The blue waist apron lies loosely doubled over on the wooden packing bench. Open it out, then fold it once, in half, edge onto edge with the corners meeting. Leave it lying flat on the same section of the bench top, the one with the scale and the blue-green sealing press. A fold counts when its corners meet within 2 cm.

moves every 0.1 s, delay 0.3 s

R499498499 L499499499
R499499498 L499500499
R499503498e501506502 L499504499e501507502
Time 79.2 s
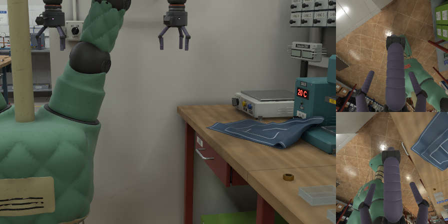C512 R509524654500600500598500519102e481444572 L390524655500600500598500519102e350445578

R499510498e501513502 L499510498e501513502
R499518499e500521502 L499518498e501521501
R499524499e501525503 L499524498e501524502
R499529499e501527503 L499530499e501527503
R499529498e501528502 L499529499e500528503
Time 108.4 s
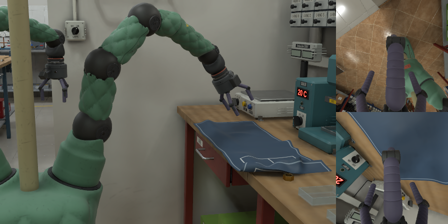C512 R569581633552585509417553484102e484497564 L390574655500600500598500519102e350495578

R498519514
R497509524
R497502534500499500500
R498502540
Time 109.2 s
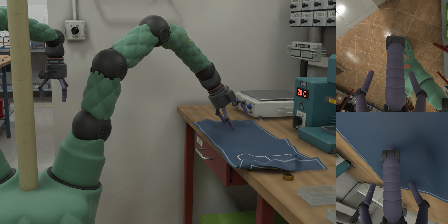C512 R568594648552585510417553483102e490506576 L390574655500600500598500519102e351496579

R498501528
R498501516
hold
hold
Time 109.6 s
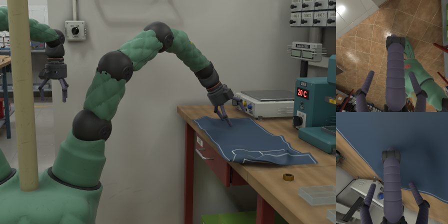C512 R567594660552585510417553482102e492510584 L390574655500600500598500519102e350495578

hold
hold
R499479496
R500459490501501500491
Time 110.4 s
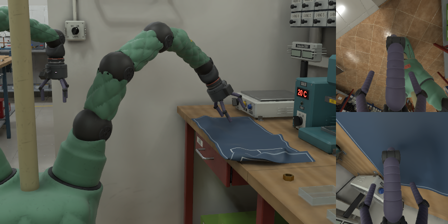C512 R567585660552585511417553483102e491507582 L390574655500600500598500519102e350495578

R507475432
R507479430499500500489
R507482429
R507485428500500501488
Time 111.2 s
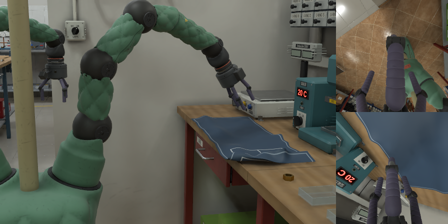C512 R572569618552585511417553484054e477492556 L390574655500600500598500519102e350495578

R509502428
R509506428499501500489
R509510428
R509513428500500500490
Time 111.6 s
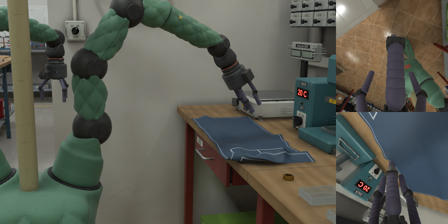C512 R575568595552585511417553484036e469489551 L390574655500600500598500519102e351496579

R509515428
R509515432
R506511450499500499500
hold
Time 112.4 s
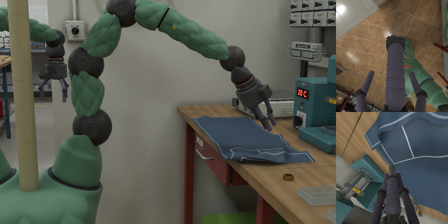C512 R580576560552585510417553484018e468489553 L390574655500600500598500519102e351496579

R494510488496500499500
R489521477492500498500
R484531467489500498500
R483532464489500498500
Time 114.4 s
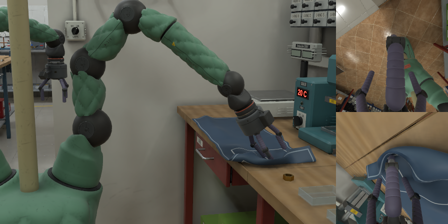C512 R579593539554584502418553480073e474494553 L390574655500600500598500519102e351496578

R509502490
R508502491502500500500
R506501493501500500500
hold
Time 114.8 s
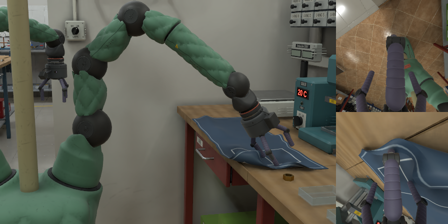C512 R582593536553585504417553481102e478496552 L390574655500600500598500519102e351496578

hold
R502502498
hold
hold
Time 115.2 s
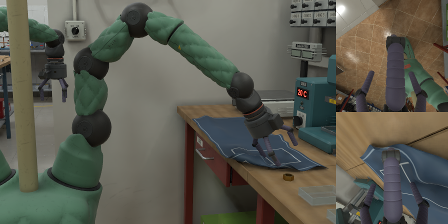C512 R583593535552585506417552482102e479496551 L390574655500600500598500519102e351496579

R499482499501500499496
R495463502503500499472
R483451512504500499500
R468453522504500500460
R457468530502500500460
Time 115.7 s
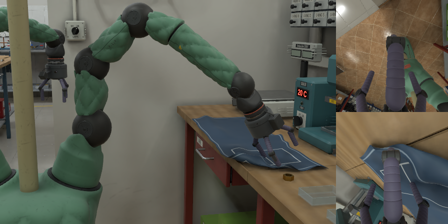C512 R583590535552585507417553482101e478496552 L390574655500600500598500519102e351496579

R452482533501500501460
R449501533501500501467
R451514529
R464515520
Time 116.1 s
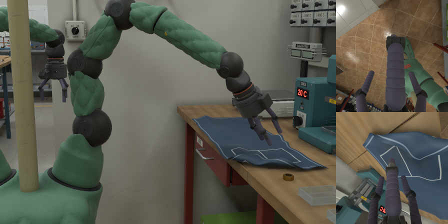C512 R572578543553584510417554484035e463490555 L390574655500600500598500519102e351496578

R480510510500500500500
R492503503
hold
hold
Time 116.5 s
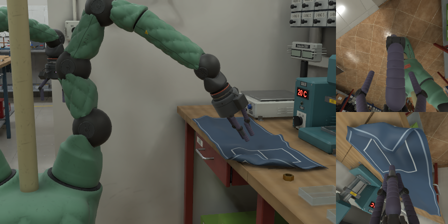C512 R559582551552585510417553484018e452489555 L390574655500600500598500519102e351496578

hold
R501506495499505500500
R503514491498510500500
R504521489498514500500
R504523487498514500500
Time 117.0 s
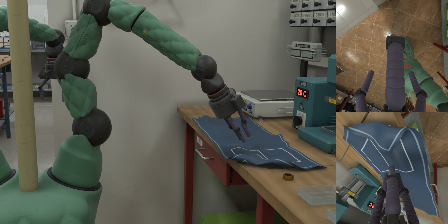C512 R559582551552585509417553485018e451488555 L390574655500600500598500519102e351496578

R503519482500510500500
R503514475502506500500
R502508471503503499500
R502504470501501499500
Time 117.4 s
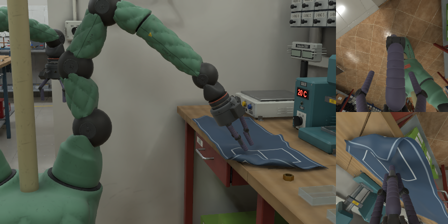C512 R560590547553585500415553496018e457488554 L390574655500600500598500519102e351496578

R501503474497500499500
R500503479492500500500
R499503485490500500500
R499502492489500500500
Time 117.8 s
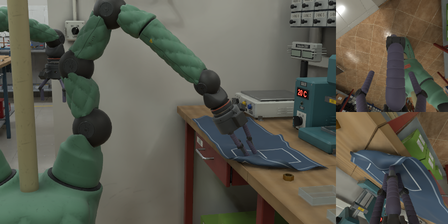C512 R561592539553585500415553498018e459491556 L390574655500600500598500519102e351496578

R499503495489500500500
R499503497491500500514
R500503495496500501500
R501502492502500501528e508496501
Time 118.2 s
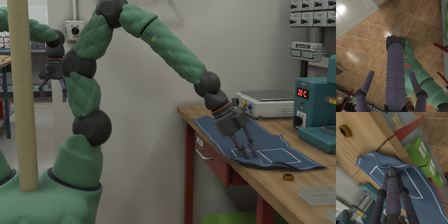C512 R561593535553584490415553492018e461489555 L390574655500600500598500519102e351496579

R503501489505500501500e509498502
R504501488506500500537
R504502489505500500500
R504501489505500500516
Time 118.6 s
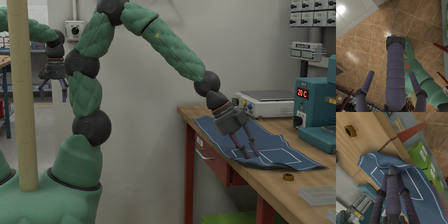C512 R562592534553584489415553492037e462488555 L390574655500600500598500519102e351496579

R505501489
R506501489503500500520
R506501489503500500500
R507502489503500500520
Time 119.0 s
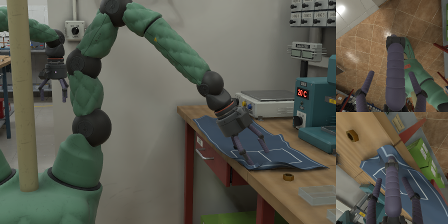C512 R564592531553584494415553495072e464489555 L390574655500600500598500519102e351496579

R507502489
R507502490
R505501492
hold
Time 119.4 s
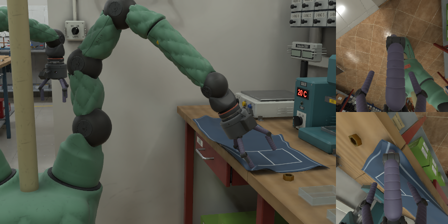C512 R566593528553585496415553496102e467491555 L390574655500600500598500519102e351496579

hold
R500501498
hold
hold
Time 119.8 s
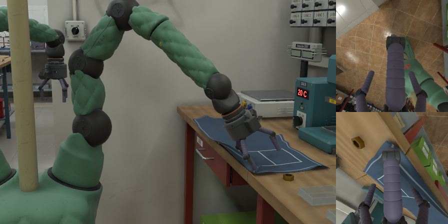C512 R567593526553585497415553496101e469492554 L390574655500600500598500519102e351496579

R497501496500507500500
R493501495500513500500
R491500494499518500500
R490500495498519500500
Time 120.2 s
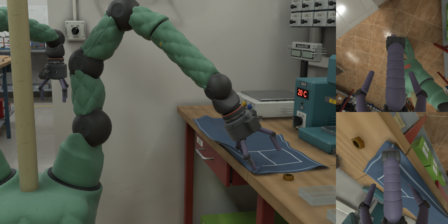C512 R567593526553585496415553498101e469492554 L390574655500600500598500519102e351496579

R493487499499514499500
R498467503501506499500
R504451514503498498500
R508446528503493499500
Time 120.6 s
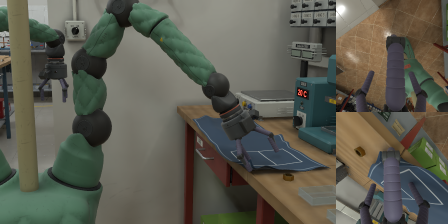C512 R565593525551585486416552514101e468488555 L390574655500600500598500519102e351496579

R511452542503491500500
R514458551502490500500
R514464556502489500500
R513467558502489500500
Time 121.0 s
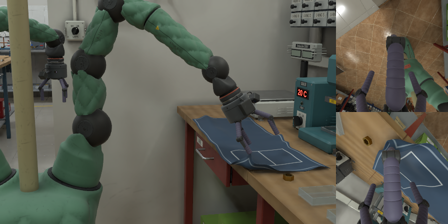C512 R567578532552585490416553512102e460485556 L390574655500600500598500519102e351496579

R512470560502489500500
R511472562501490500500
R509475564501490500500
R507479565501491500500
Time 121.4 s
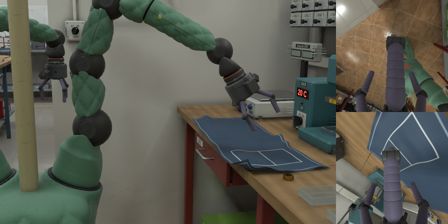C512 R571568551553585497415553503102e458484553 L390574655500600500598500519102e351496579

R505482566501492500500
R504484567501492500500
R502487567501492500500
R500489568501493500500
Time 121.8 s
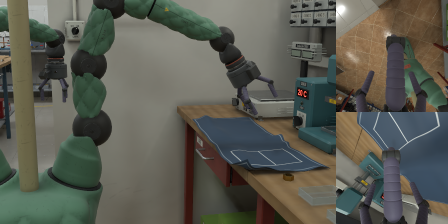C512 R574561571553585503415553494102e461484550 L390574655500600500598500519102e351496578

R499490568501493500500
R499490568501493499500
R499492554
R499495533
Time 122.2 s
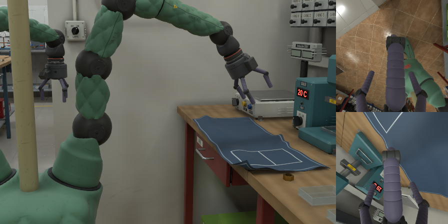C512 R575557593552585507416553488102e468485549 L390574655500600500598500519102e351496578

R499497514501498500500
R499497503501499500500
hold
hold
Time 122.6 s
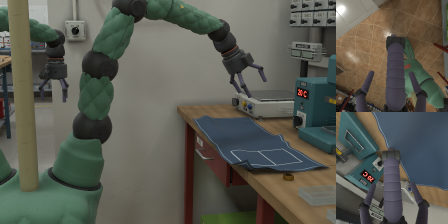C512 R575556607552585509417553484102e473487551 L390574655500600500598500519102e350496578

R498518490500501500490
R497538482500501500481
R495557476500502500500
R495562477501502500480
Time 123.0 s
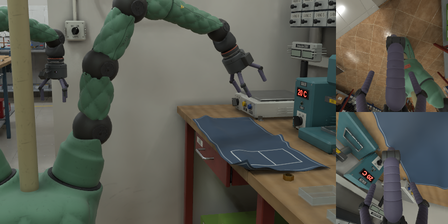C512 R575556607552585510417553484102e473487551 L390574655500600500598500519102e350496578

R496565482
R497562488
R498545494
R498525497
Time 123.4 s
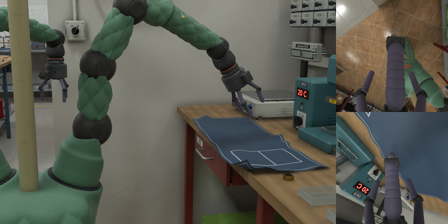C512 R574576600552585509416553486082e474488552 L390574655500600500598500519102e351496578

hold
hold
hold
hold
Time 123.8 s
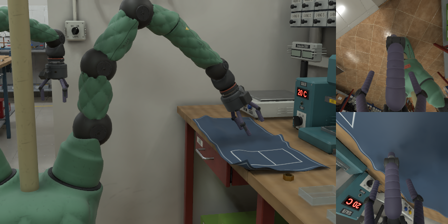C512 R573587599552585509416553487082e477490555 L390574655500600500598500519102e350496578

R499511499
R499522500500500500489e513504507
R497522499
R496513499500500500477
R495503498
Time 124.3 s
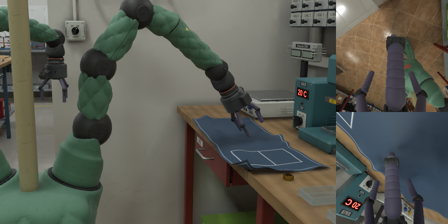C512 R573590599552585509416553487082e479491555 L390574655500600500598500519102e351496578

R493503498500500500466
R493504499
R495504499500500500476
R495504499
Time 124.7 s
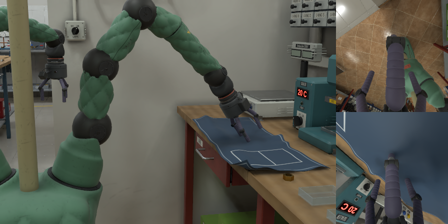C512 R572592599553585509417553486060e479491556 L390574654500600500598500519102e351496578

R495504498500500501482
R495505497
R495504497500500500490
R494505497500500500490
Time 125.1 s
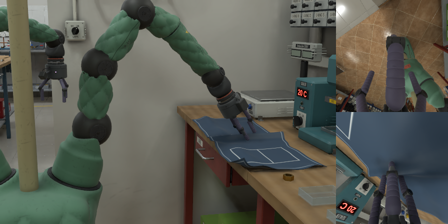C512 R571593599553585509417553486030e478491555 L390574655500600500598500519102e351496579

R494505499500500500490
R495505498500500501493
R496505498500500501495
R496504498
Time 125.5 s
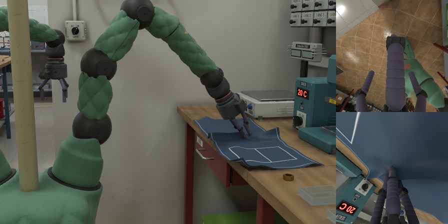C512 R570594599553584509417554486010e478491555 L390574655500600500598500519102e351496579

R497502498
R497488498
R498472497500500501490
R499456496
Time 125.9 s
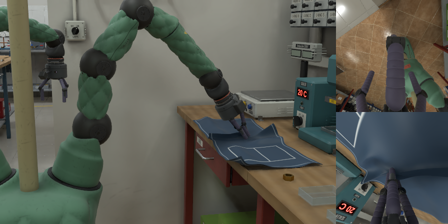C512 R569594599553584509417554486004e478491555 L390574655500600500598500519102e351496579

R499449496
R499462496
R499478498
hold
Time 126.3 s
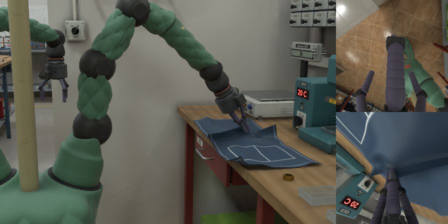C512 R569584598553585509417553486004e473488552 L390574655500600500598500519102e350496578

hold
R500497498
hold
hold
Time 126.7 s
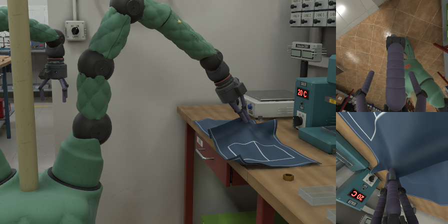C512 R569579598552585509416553486004e471487551 L390574655500600500598500519102e351496578

R501477495
R502456492
R503436489500499500500
R502431487
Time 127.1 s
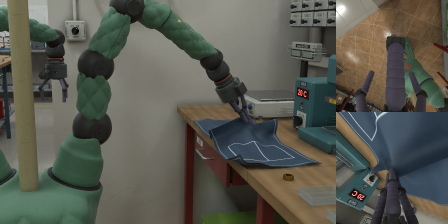C512 R569579597552585509416553486004e471486551 L390574655500600500598500519102e351496578

R504430485500499500500
R505431483500499500500
R507432479500499500500
R509433475
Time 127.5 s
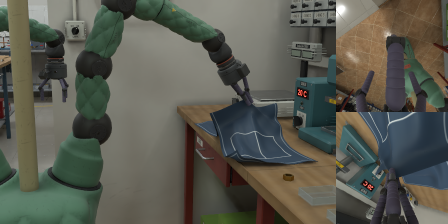C512 R570558594552585509417553485004e464484547 L390574655500600500598500519102e350496578

R510435472500499500500
R512436469
R513438467
R514440464
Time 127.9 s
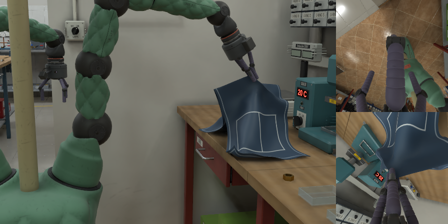C512 R573537587552585510417553485004e461482547 L390574655500600500598500519102e351496578

R515443460
R516448455
R517459448
R517470445
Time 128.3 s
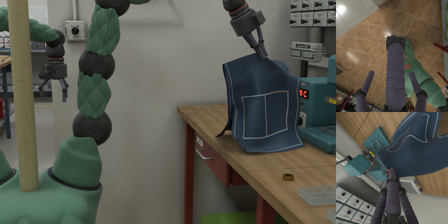C512 R577518576552585510417553484004e462482550 L390574655500600500598500519102e351496578

R512483457
R507490474
hold
hold
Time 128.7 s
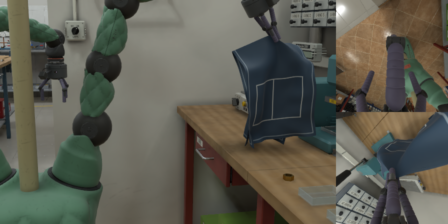C512 R583508561552585510417553484004e469484554 L390574655500600500598500519102e351496578

hold
hold
hold
hold
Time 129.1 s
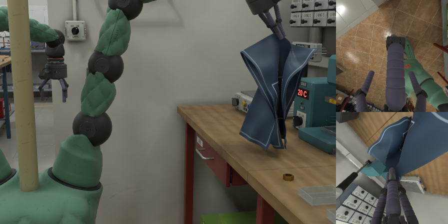C512 R584507558552585510417553484004e470484554 L390574655500600500598500519102e350496579

R499499498
hold
R498499498
hold
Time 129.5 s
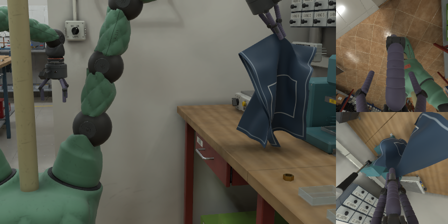C512 R584507558552585510417553484004e470484554 L390574655500600500598500519102e351496579

hold
hold
R497514510
R495529521
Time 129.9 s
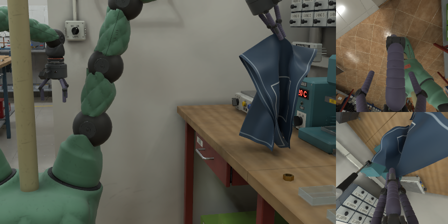C512 R584507558552585510417553484004e469484554 L390574655500600500598500519102e350496579

R493542532
R491544536
R491545538
R491544540
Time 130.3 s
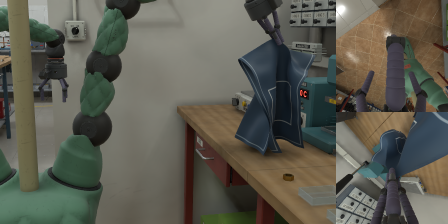C512 R583515563552585510417553484004e466483553 L390574655500600500598500519102e351496579

R491543542
R491541543
R490540544
R490540544
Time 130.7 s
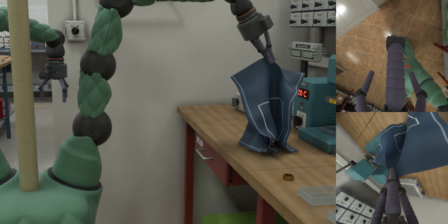C512 R580530576552585510417553484004e464483550 L390574655500600500598500519102e351496579

R490540544
R490538542
R493527530
R495514517
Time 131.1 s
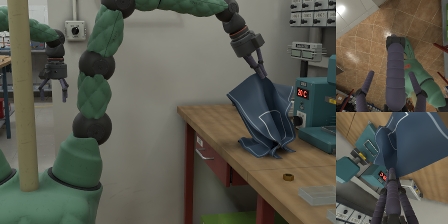C512 R578543591552585509417553484004e466484549 L390574655500600500598500519102e351496578

hold
hold
R499499498
hold
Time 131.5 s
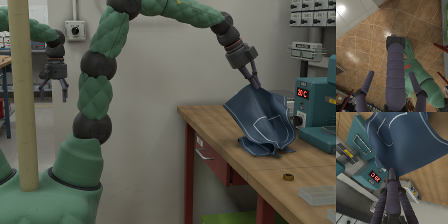C512 R576550599553585510417553484004e469485549 L390574655500600500598500519102e350496578

hold
hold
hold
hold
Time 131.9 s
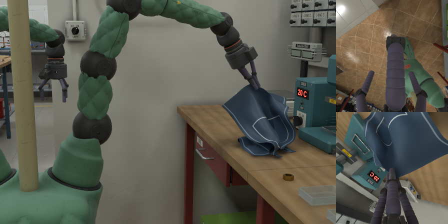C512 R576550599553584510417554484004e469485549 L390574655500600500598500519102e351496578

hold
hold
R499498499
hold
